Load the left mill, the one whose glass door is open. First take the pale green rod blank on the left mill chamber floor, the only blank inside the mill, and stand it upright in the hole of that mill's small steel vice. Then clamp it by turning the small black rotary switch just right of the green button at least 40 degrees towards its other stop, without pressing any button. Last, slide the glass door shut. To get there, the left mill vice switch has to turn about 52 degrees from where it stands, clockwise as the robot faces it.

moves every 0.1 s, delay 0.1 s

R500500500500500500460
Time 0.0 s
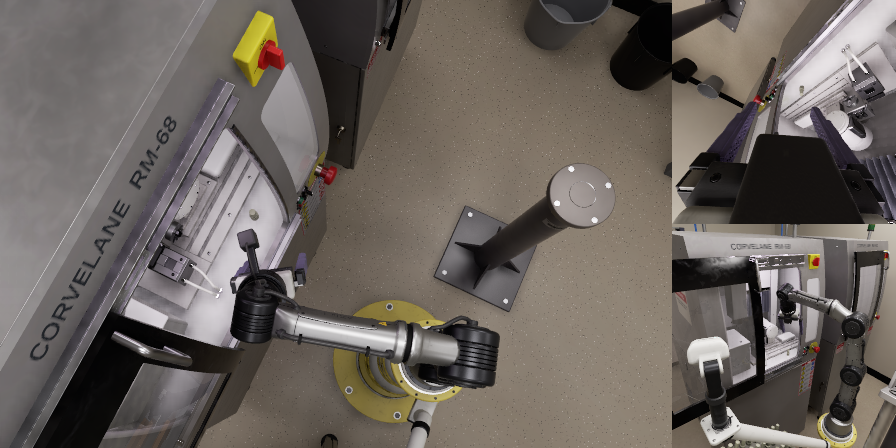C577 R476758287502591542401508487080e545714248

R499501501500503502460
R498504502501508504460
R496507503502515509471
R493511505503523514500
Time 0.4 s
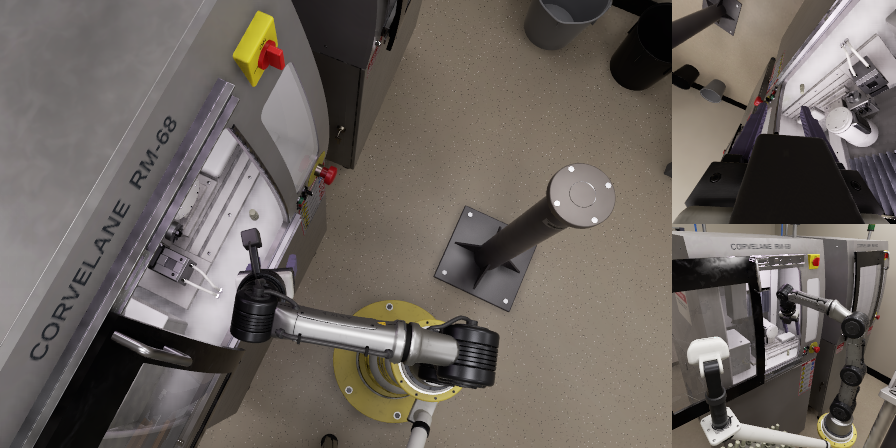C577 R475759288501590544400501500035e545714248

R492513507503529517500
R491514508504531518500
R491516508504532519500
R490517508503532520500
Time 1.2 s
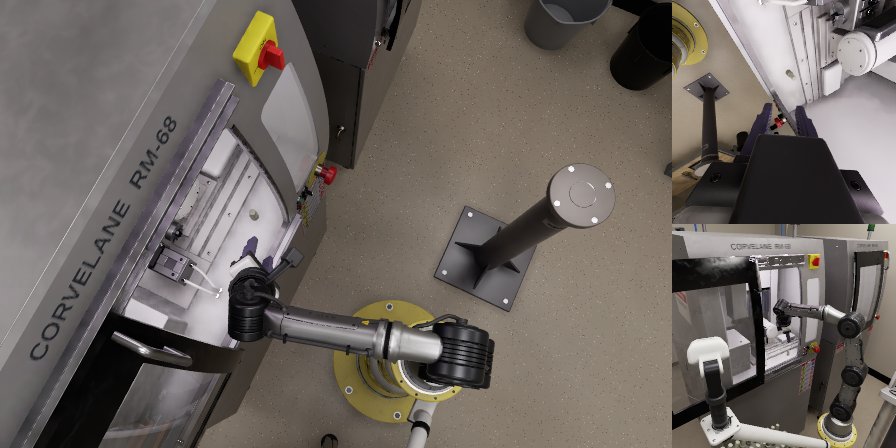C577 R466774296495585553456450575034e541715249

R490519510500531523500
R490521511500530523500
R491521512499529523500
R491521513498529524500
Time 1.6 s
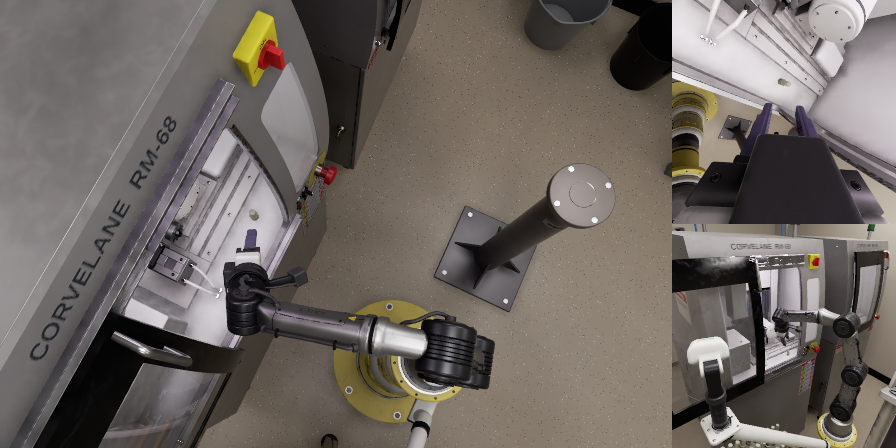C577 R462783301491582556512445583034e537717250

R493521514498529524500
R494522515497529524500
R497521515496529525500
R500520517495529525500
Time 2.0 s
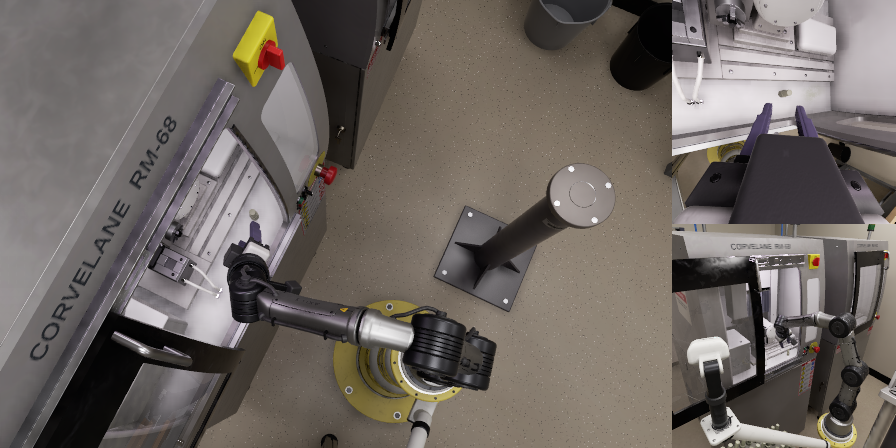C577 R459793307487581558564462567034e534719252

R501519518495527524500
R502519518494526522500
R502515514495521518500
R501510510497515513500
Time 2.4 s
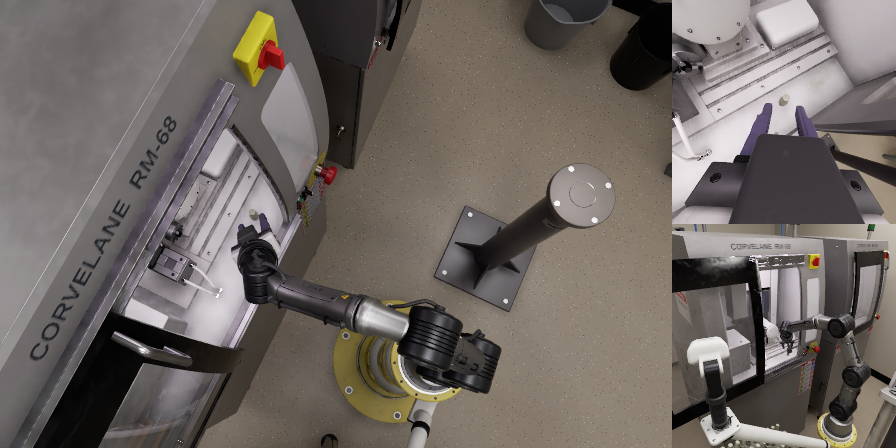C577 R460801315482580557592493538034e533721255

R500506505498508508500
R500502502499503503500
hold
hold
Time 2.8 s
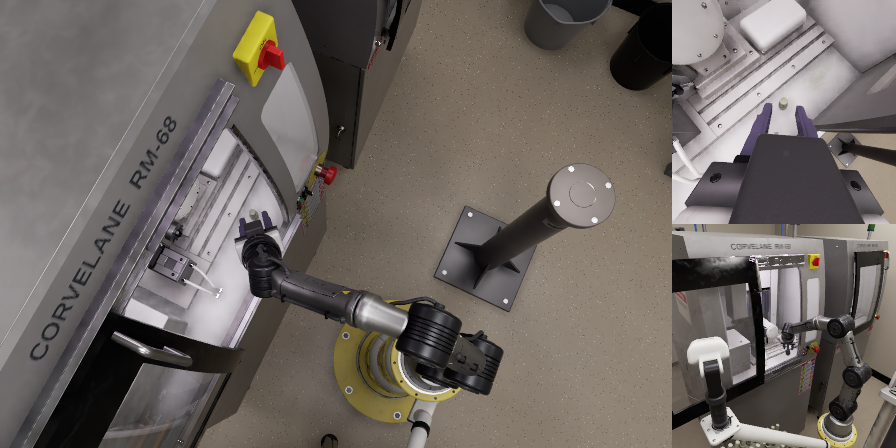C577 R460802316481580557595500531034e533721255

hold
R499502501
R499505504
R498509507
R497511509
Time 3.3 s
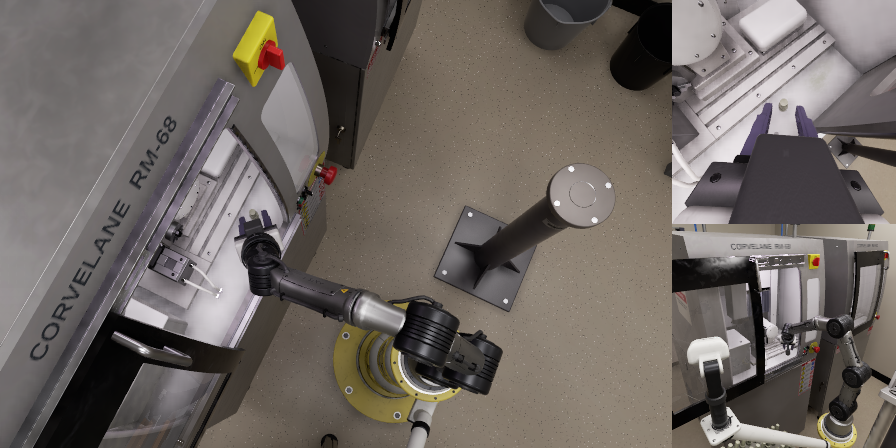C577 R460804318481580557595500531034e531722256

R497513509
R497513509
R497510507
R498505505
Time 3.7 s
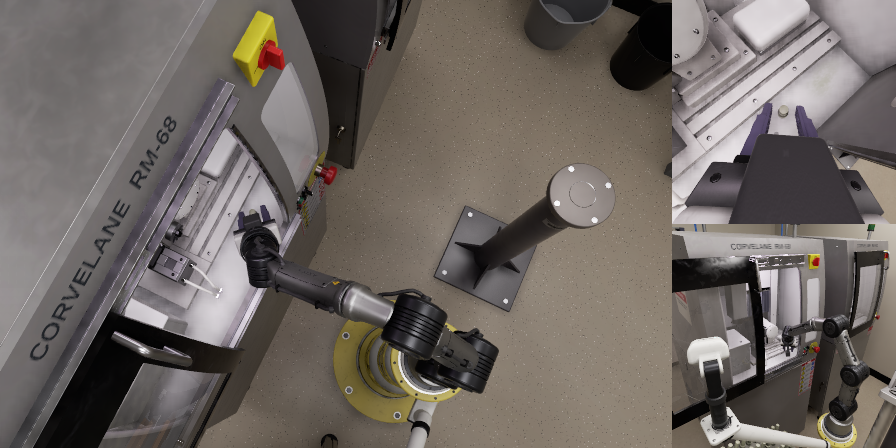C577 R458810322481580557595500531034e528724259

R499502502
hold
hold
R500500500500500500466
hold
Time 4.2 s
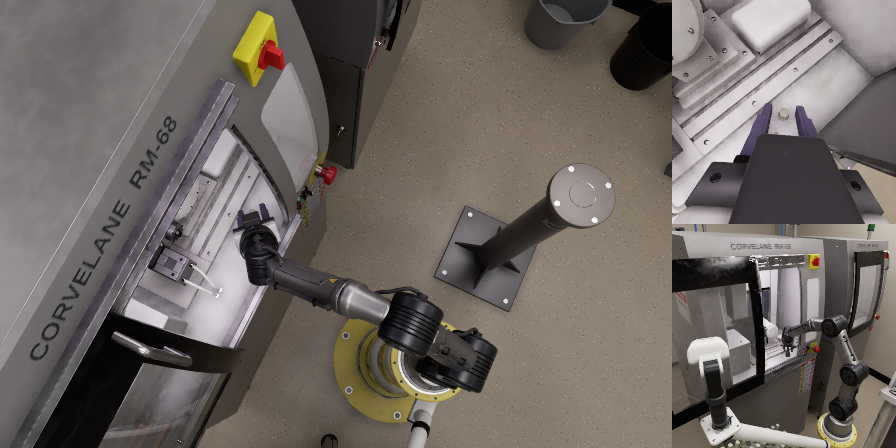C577 R458810322481580557595500531034e527724259

hold
hold
hold
hold
R500494500
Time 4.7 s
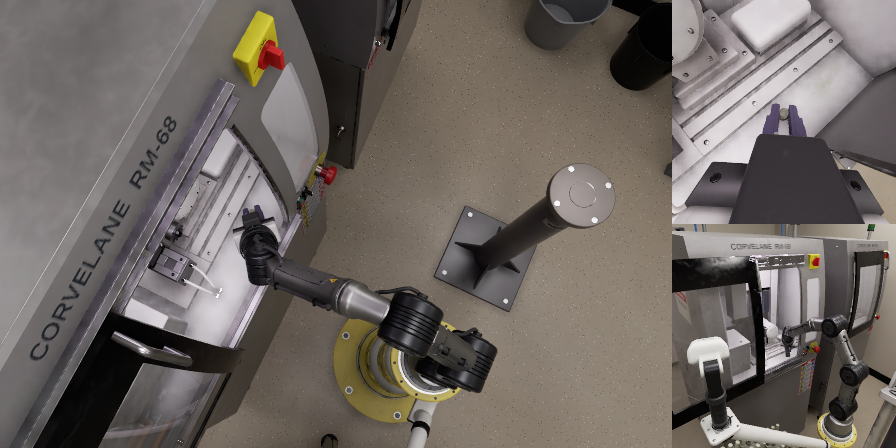C577 R458810322481580557595500531013e527724259

R500487499
R498476498500499500500
R493468495500497500500
R485463489500493500500
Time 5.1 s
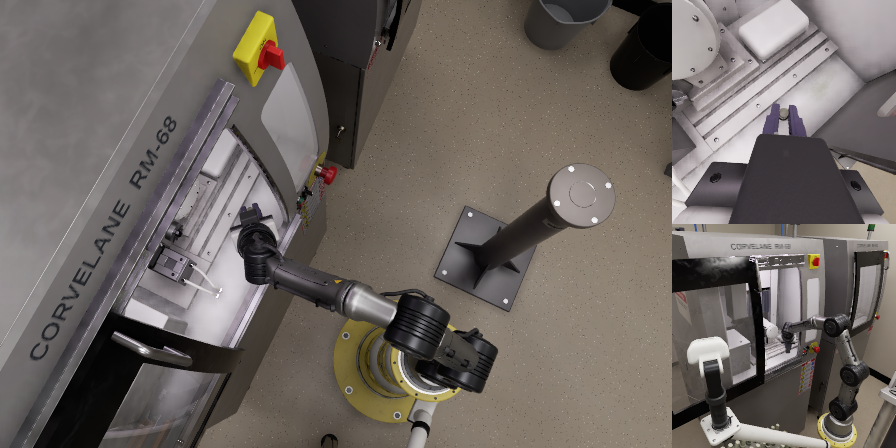C577 R457800321480580557594500533013e530722257

R477462483500488500500
R471464477500485500500
R467469474500482500500
R464479472500478500500
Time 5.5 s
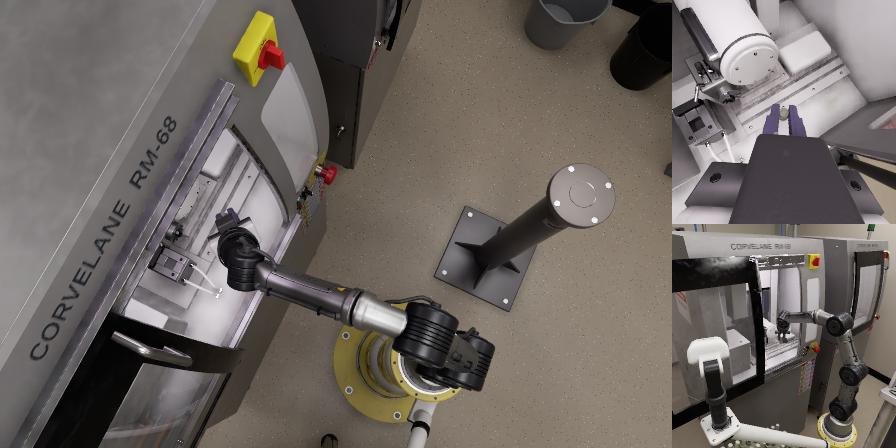C577 R444785312468580551585500553013e531719255

R462489470500474500500
R461497468500472500500
R462501468500472501500
R469504474500476501500
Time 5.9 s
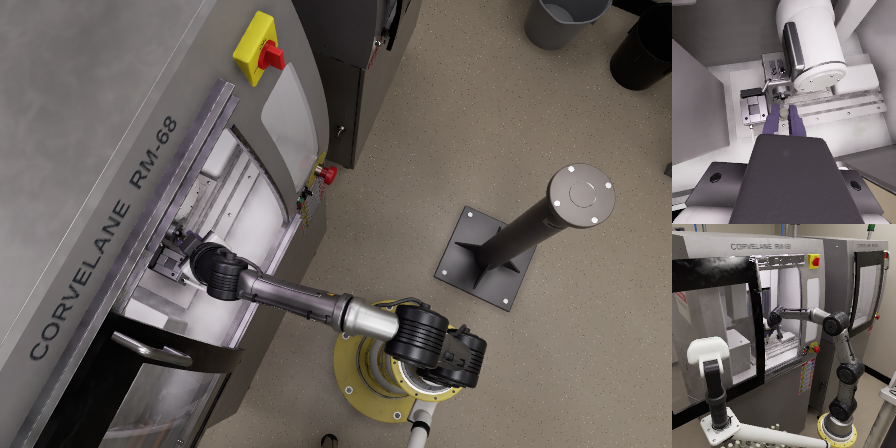C577 R427782298451580534557499582013e527720255

R477504480500481500500
R486506488500489500500
R494505495500495500500
hold
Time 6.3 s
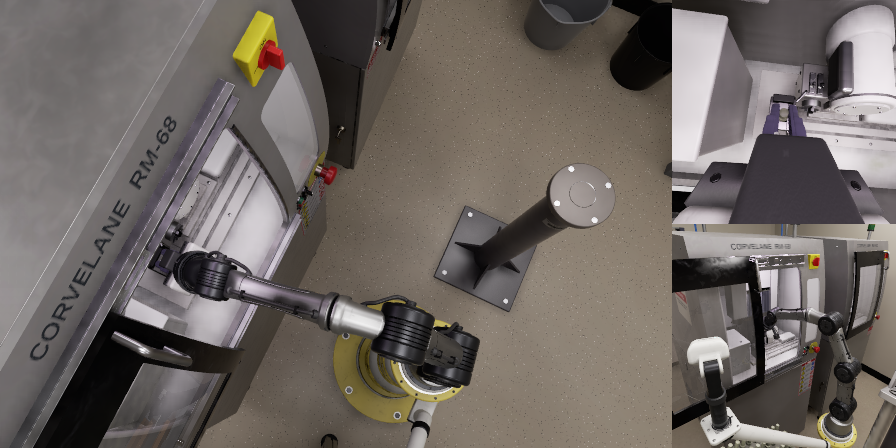C577 R421784292445580525540499592013e524721256

hold
hold
R500501500
R500502500
R500503501
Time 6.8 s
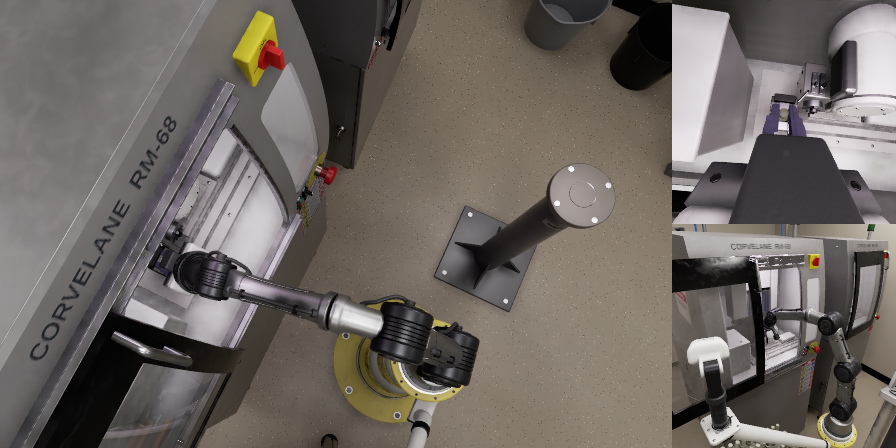C577 R421785292445580524540499592013e524721256

R500504501
R500504500
R500503500
R500502500
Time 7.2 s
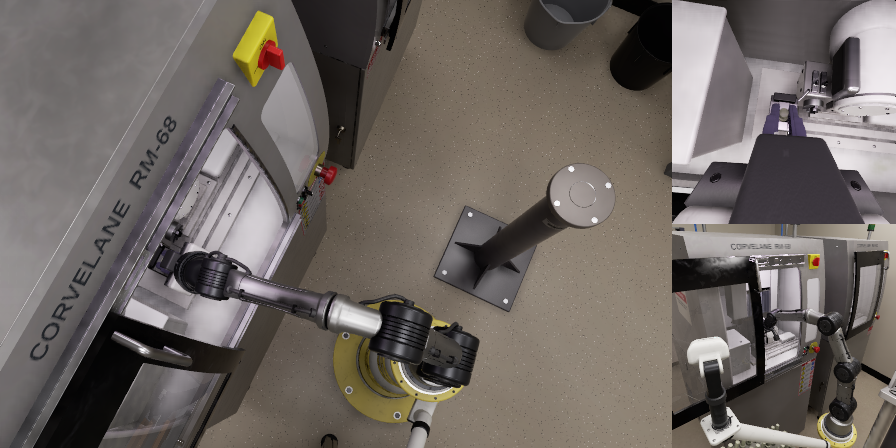C577 R420787292445580524540499592013e523721256

hold
hold
hold
R500503500
R500505500
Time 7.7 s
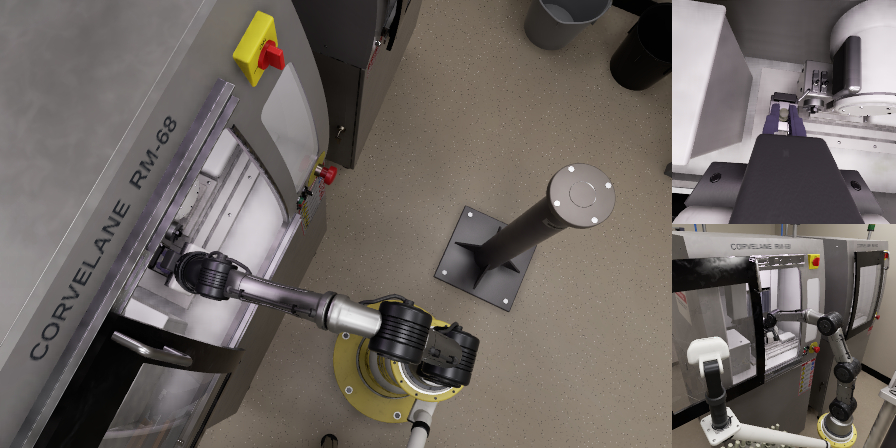C577 R421787292445580524540499592013e523721256

R500506500
R500506500
hold
R500501500500500500516
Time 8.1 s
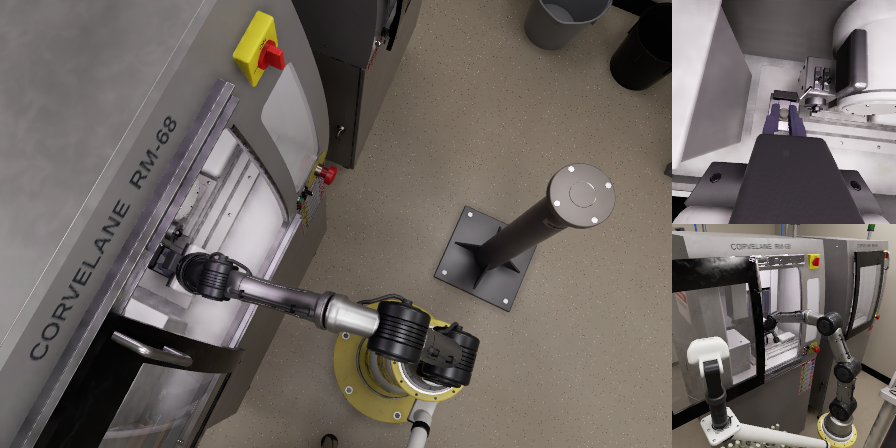C577 R421789292445580524540499592013e523722256

hold
hold
hold
R500499500
R502496499
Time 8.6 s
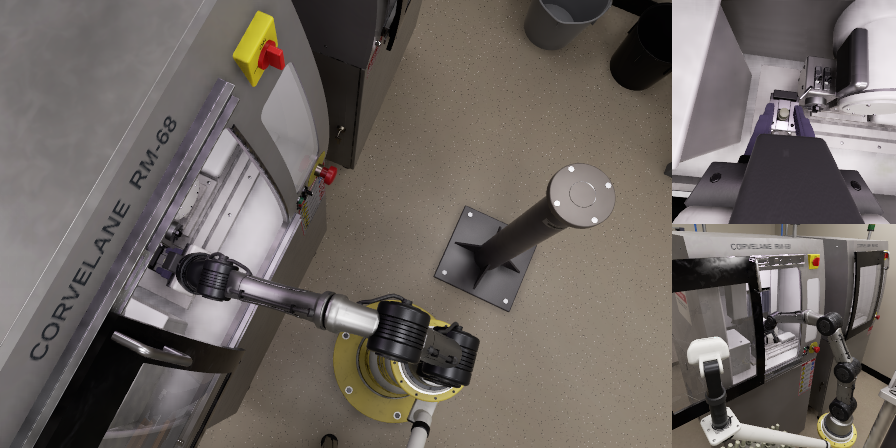C577 R421790292445580524540499592029e523722256

R506492498
R513487496
R520484495
R531486496
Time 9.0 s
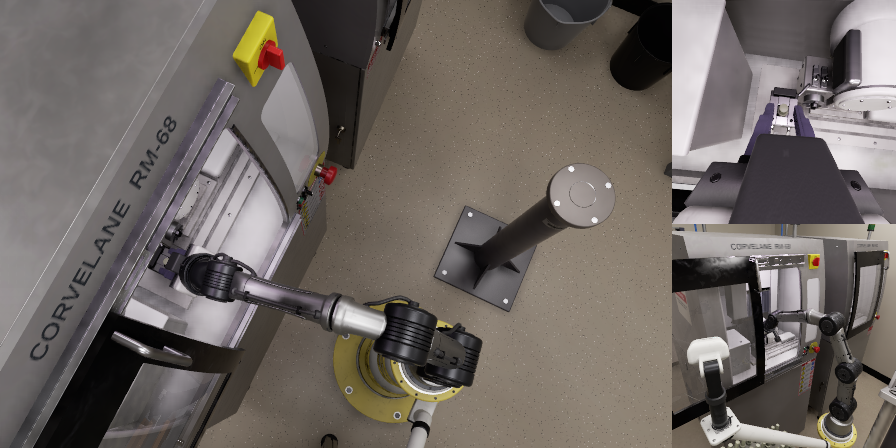C577 R425785291445580524540499592029e529719254

R541491499
R549497504499501499500
R554502508
R555504511
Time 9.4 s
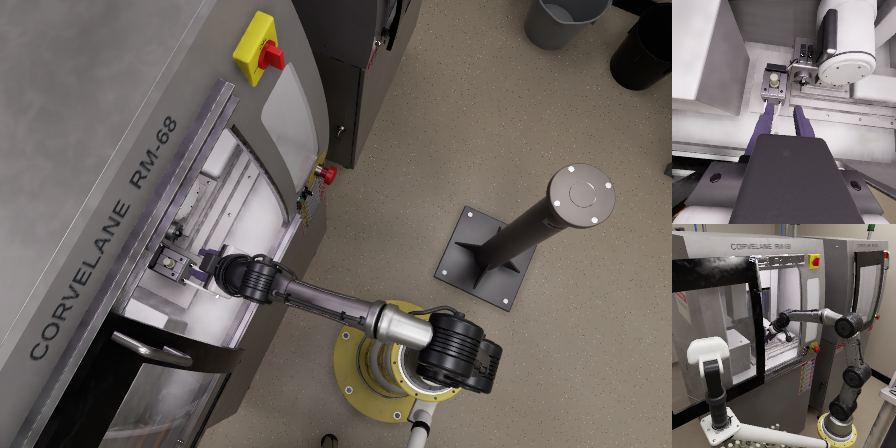C577 R444782291445580524540500591029e547716249

R554505514500501499500
R554505519
R553505523
R550505527499501498500
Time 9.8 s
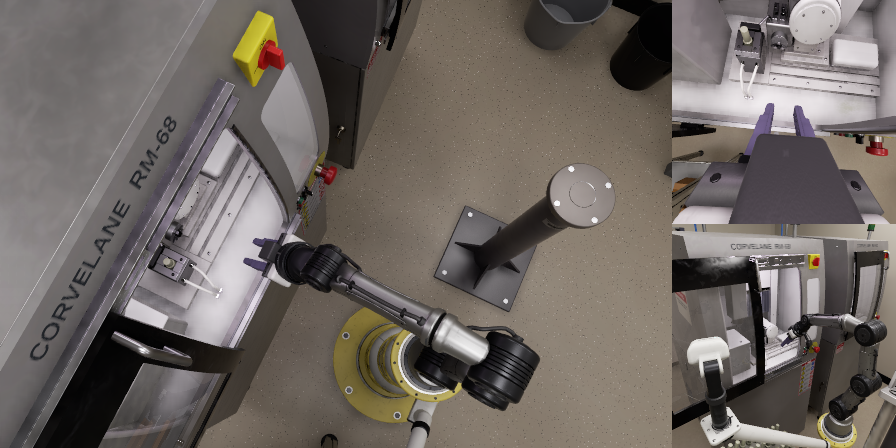C577 R468784298446580524541500591029e561717241

R547506530
R543507534
R538507538500501499500
R528508538
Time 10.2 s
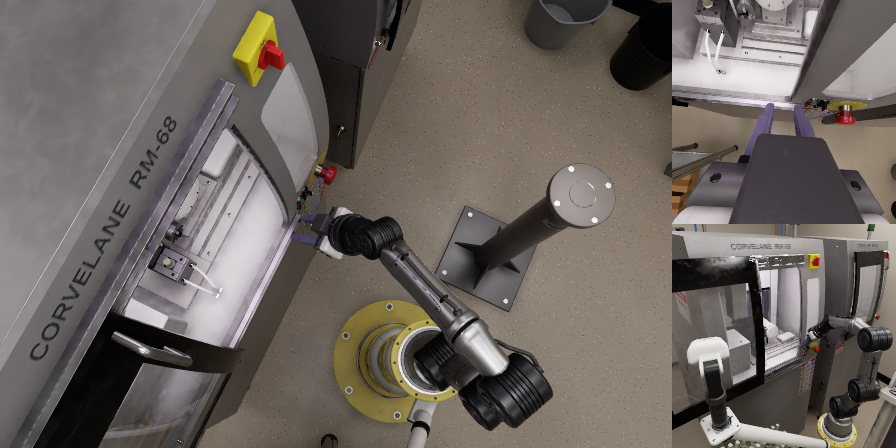C577 R488787312447581524542501591029e558717238

R519510533500501498500
R510509524
R503507514
R500504507
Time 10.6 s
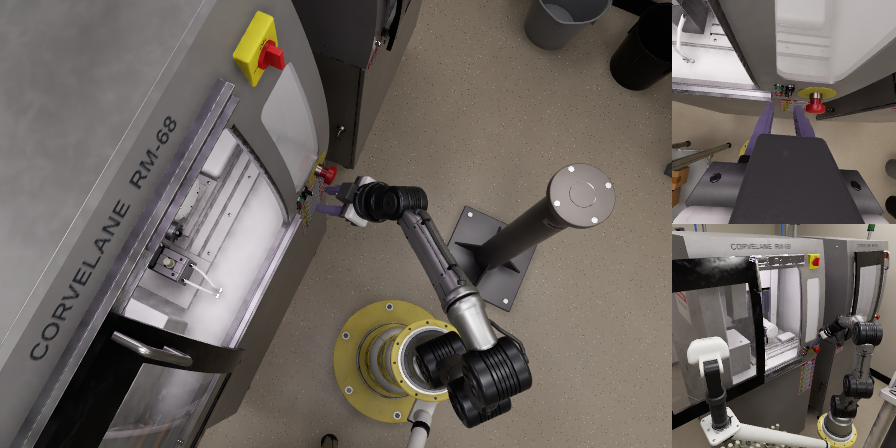C577 R495790324448582524542501591029e554717245

hold
hold
hold
R498504501500500500494
R495508502
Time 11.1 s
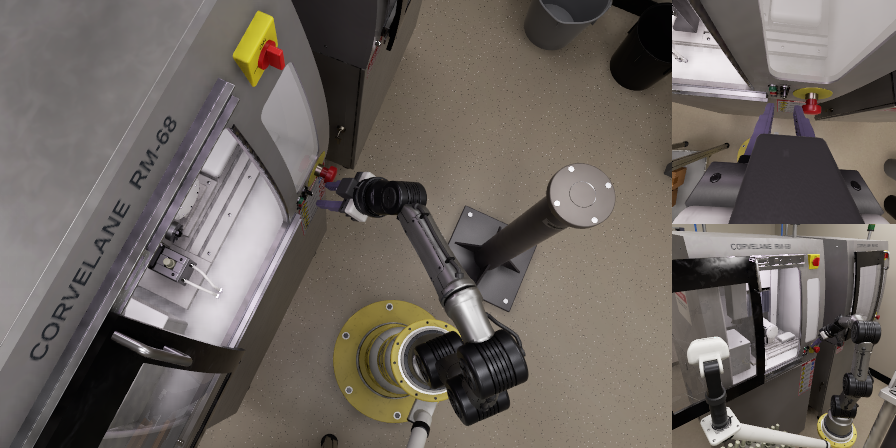C577 R495791325448582524543500590029e554717246

R491513504
R489516505
R489516505
R491514504
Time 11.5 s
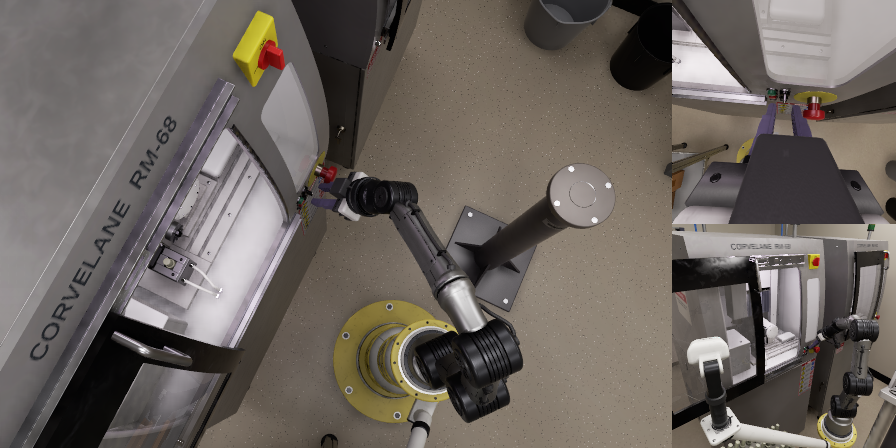C577 R491798327448582524543500590023e551718251

R494509503
R497505502
hold
hold
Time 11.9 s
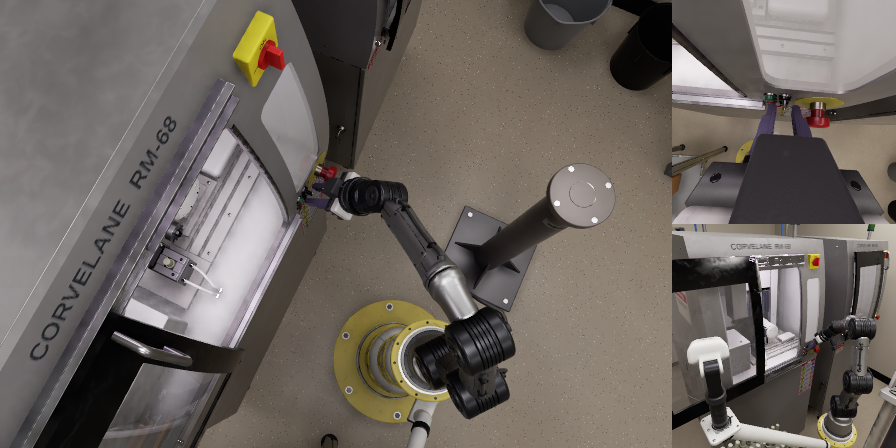C577 R489801328448582524543500590023e550719253

R500500500500501500478
hold
hold
hold
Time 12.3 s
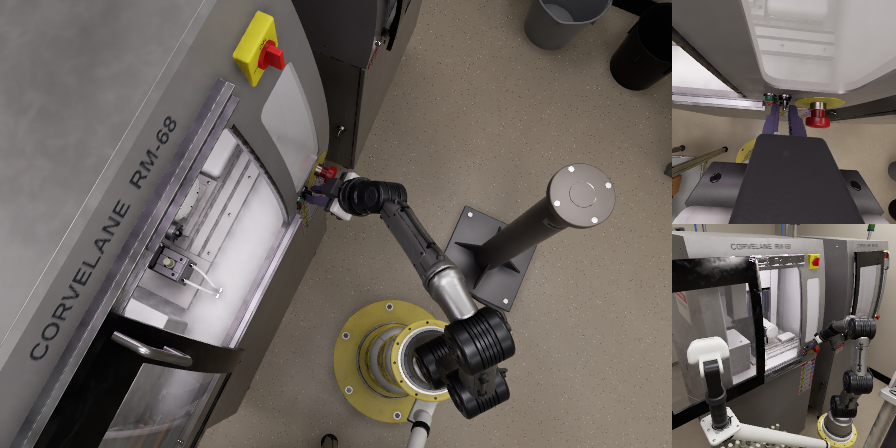C577 R489801328448582525543500590005e550719253

hold
R500500500497500502500
R500500500493500504500
R500500499489500506500
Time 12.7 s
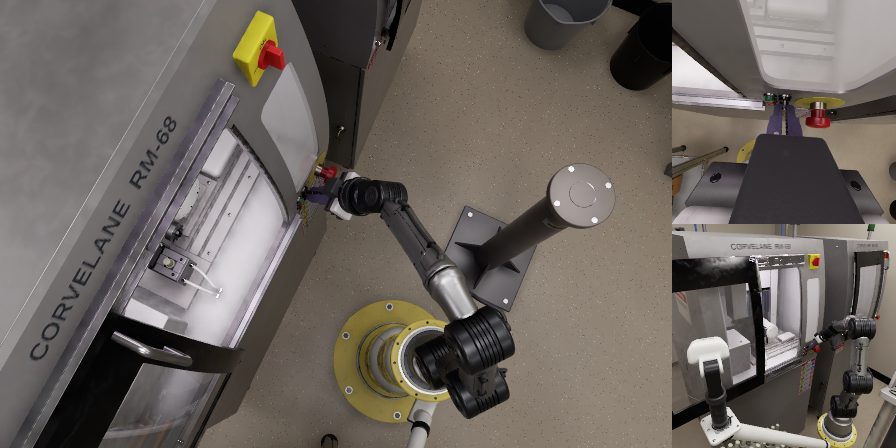C577 R489801328447582522543504590005e549719255

R500500499486500507500
R500500499484500507500
R500500499484500507500
R500500499484500507500
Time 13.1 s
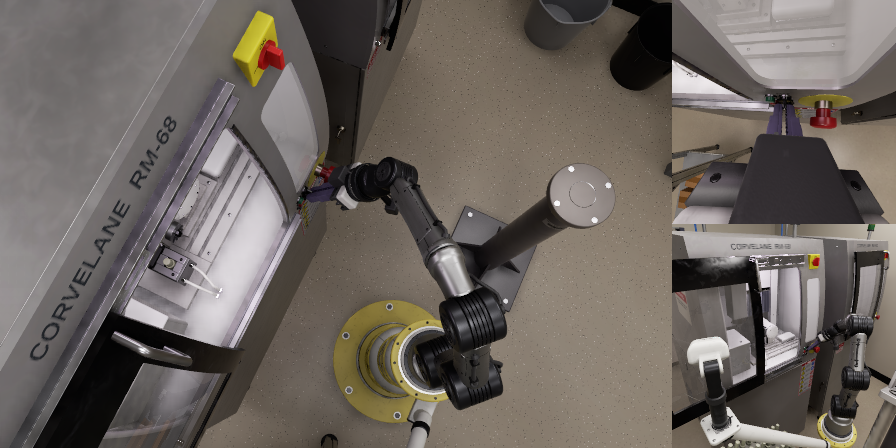C577 R489801328438578503541529586005e548720264

R500499499484500507500
R500499499484500507500
R500499499485500507500
R500499499485500507500
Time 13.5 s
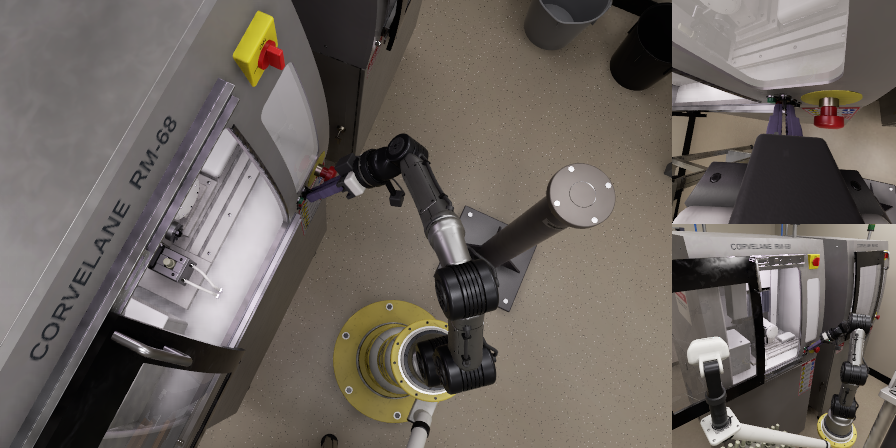C577 R489801327429569485536554576005e547723275

R500499499484500507500
R500499499484500507500
R500499500485500507500
R500499500487500506500
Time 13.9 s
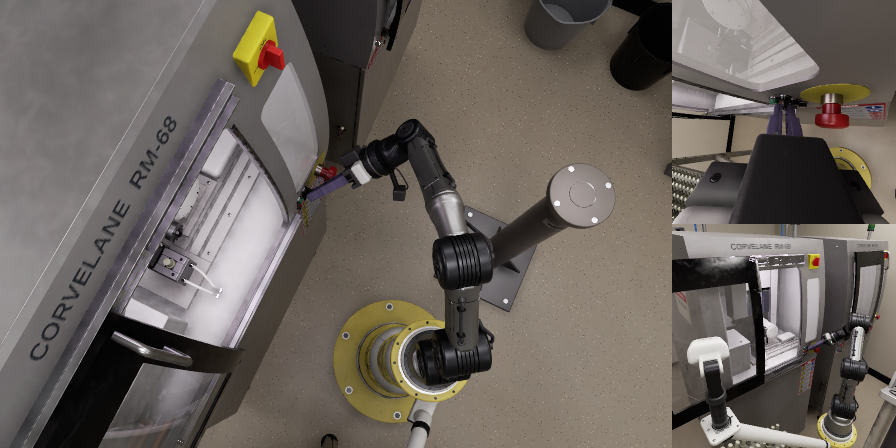C577 R488801327422555470529574561005e547728286

R500499500491500504500
R500500500496500502500
hold
hold
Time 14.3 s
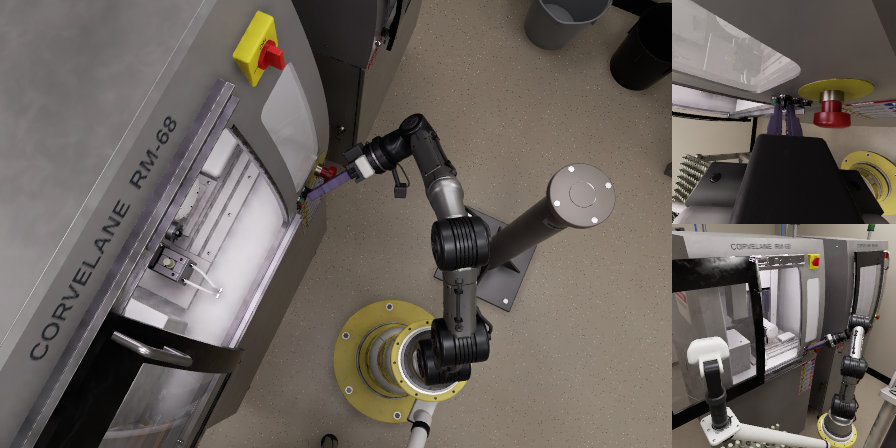C577 R488800327419547464525582552005e547730290

R501500500500500500517
hold
R500500500
hold
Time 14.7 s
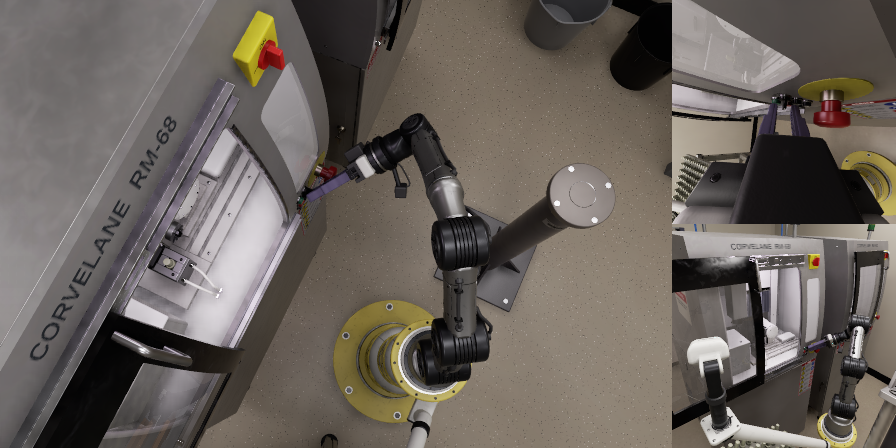C577 R489800327419547464525582552022e547730290

R501500500502500499500
R504499500505500498500
R508496497509500496500
R511490494513499495500
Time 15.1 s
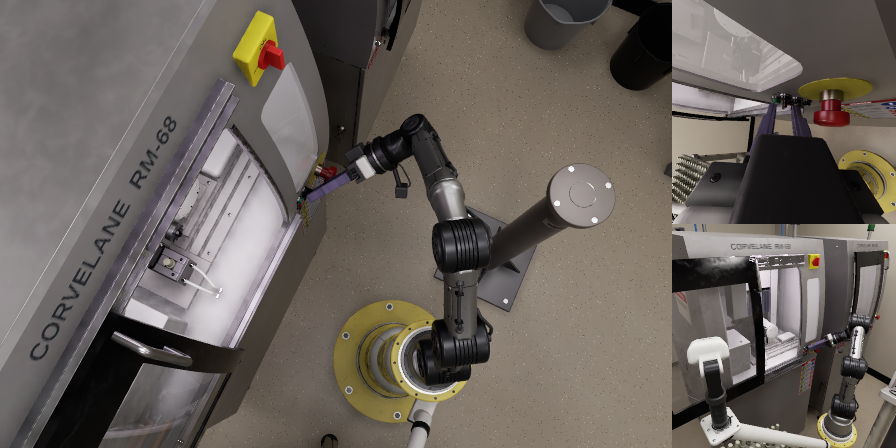C577 R490800327420551467527579556022e548727286

R509480488514498495500
R504469479512497498500
R498460471510496500520
R493454466509495501500
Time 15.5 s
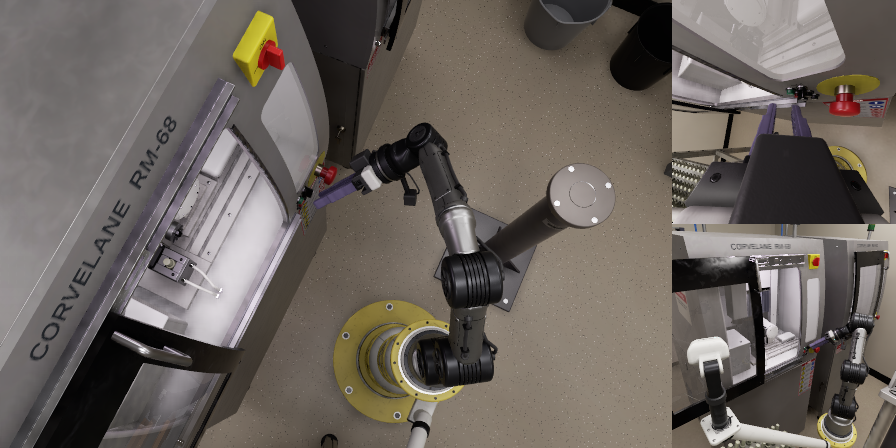C577 R493789320424560475528565571023e550720267

R489451464509495501500
R488451463509495502500
R488451463508494502500
R487451464508494502500
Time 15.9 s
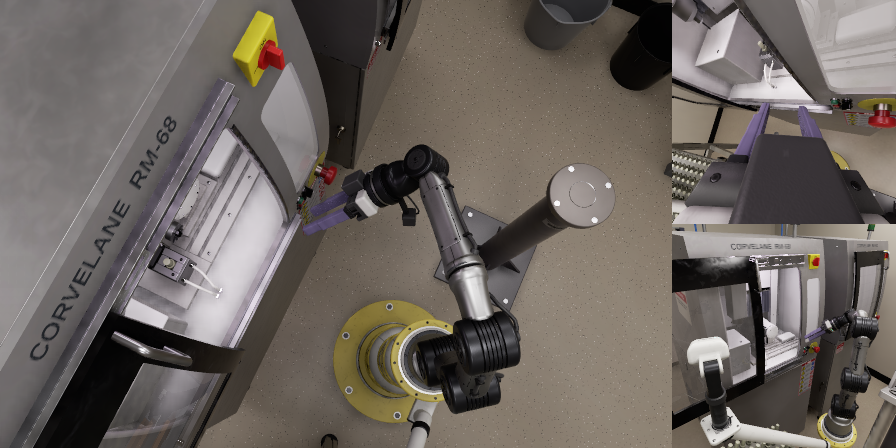C577 R488768303425562479521554581042e554716245

R486451464509495502500
R487451463509495502500
R487452463508495503500
R486452463508495503500
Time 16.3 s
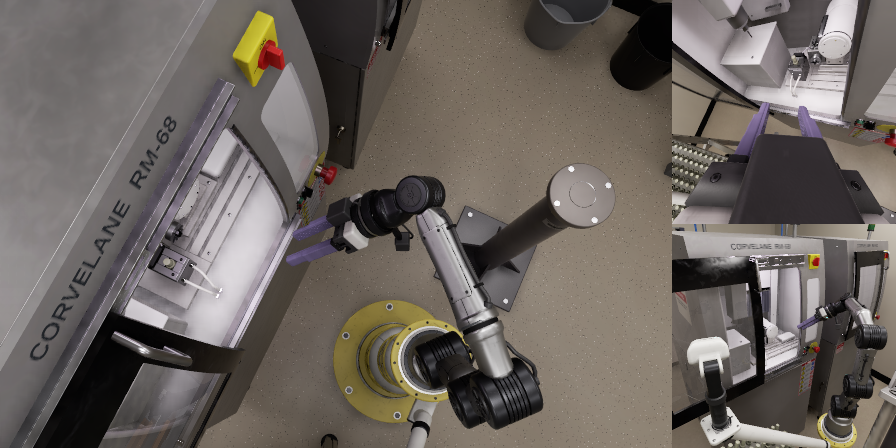C577 R482746287425563481514543589042e560716232

R486451464508495502500
R487451464508494502500
R487452464509494502500
R486451464509495502500
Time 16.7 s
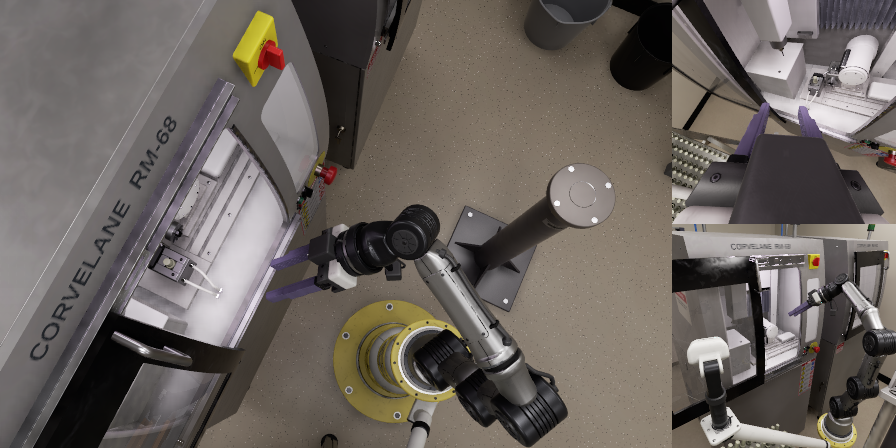C577 R476724271425564484505531595042e567716233

R485452465508495503500
R485455466508495503500
R485460469507495502500
R485466474506496502500
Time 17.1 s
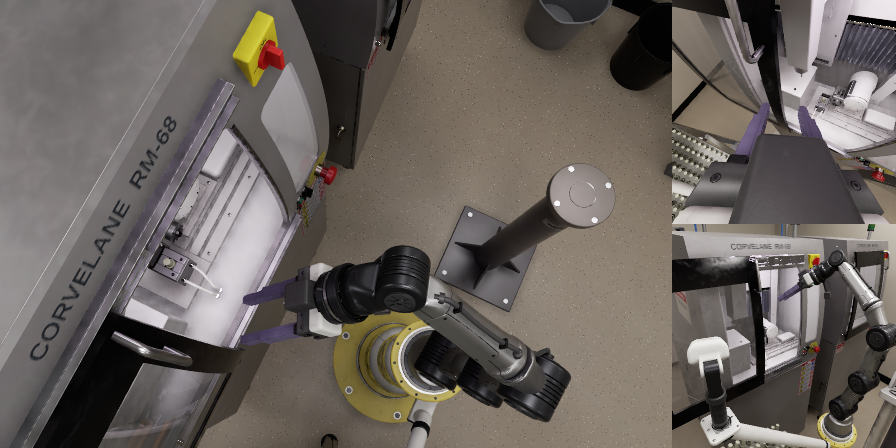C577 R469704256424564487498517598042e563714243

R487475482504497502500
R490485489502498501500
R493492494501499501500
hold
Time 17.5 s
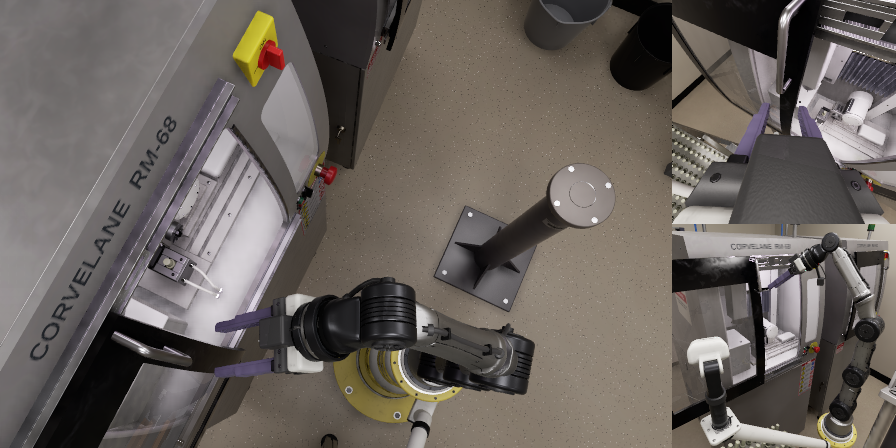C577 R464694249423563488494512599042e554713247

hold
hold
R496500500
R490500499
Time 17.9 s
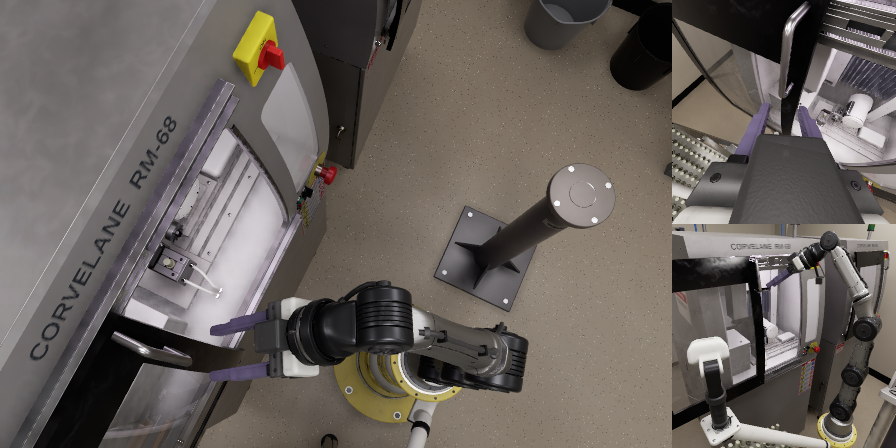C577 R464694249423563488494512599042e554713247

R482500497
R477500496500499500500
R476501496
R479500497
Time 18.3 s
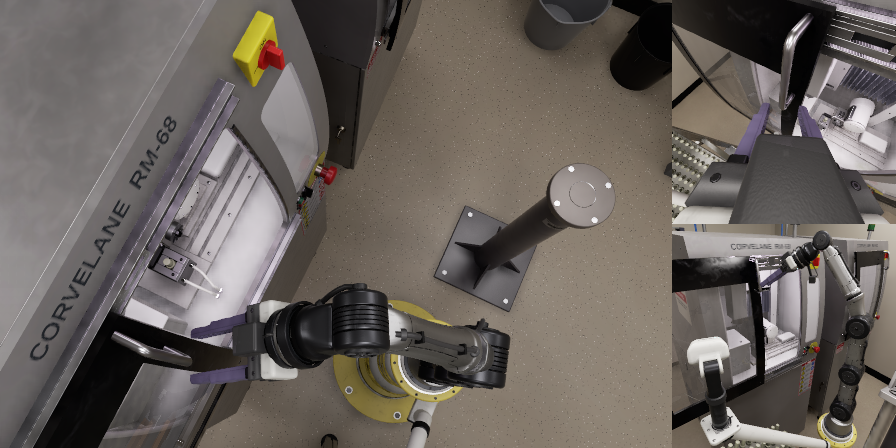C577 R455694247423563487493511599042e544714248

R485500497
R491500499
hold
hold
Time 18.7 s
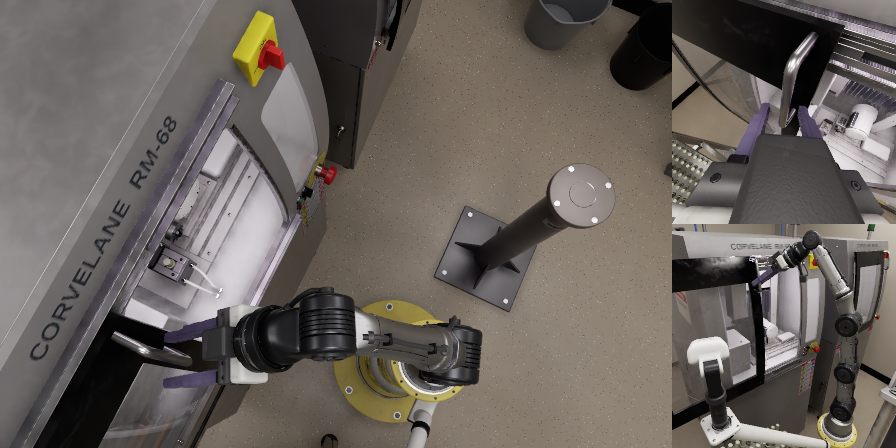C577 R449694247423563487493512599042e539714249

R500500500500500500467
hold
hold
hold
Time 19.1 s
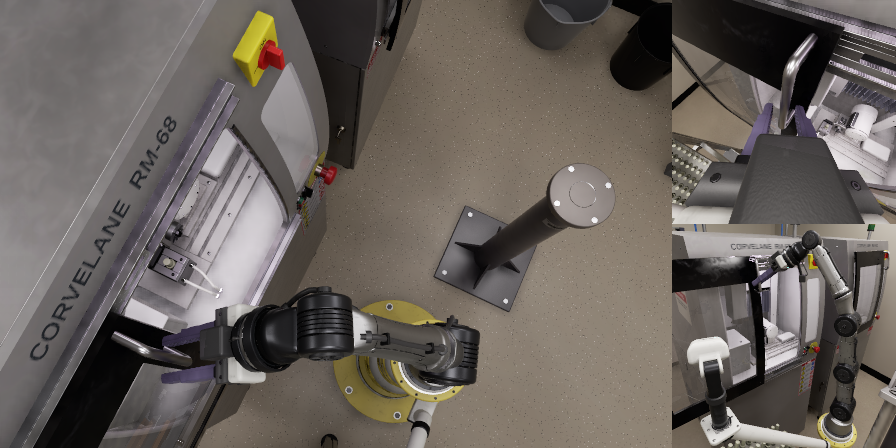C577 R449694247423563487493512599018e539714249

hold
R500500500500500500495
hold
R500500500501500500500
R501500501
R502500504501500500504
R505500510501501500500
